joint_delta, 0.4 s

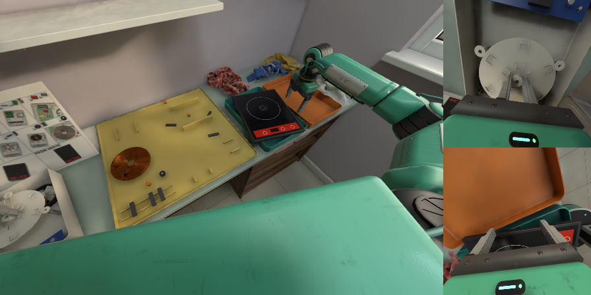R joints 68 61 -65 86 -101 94 108, 619 -469 885, 0 0 -100, -100 -7 0, 100. L joints 71 110 -86 117 -90 75 -141, 320 608 876, 1 -1 -100, -54 84 -1, 24. Torso joints 581. Base. Camera 123 -13 1359, 54 -11 -83, -20 -98 0

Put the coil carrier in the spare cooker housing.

L498501497500499495494476 B500500500
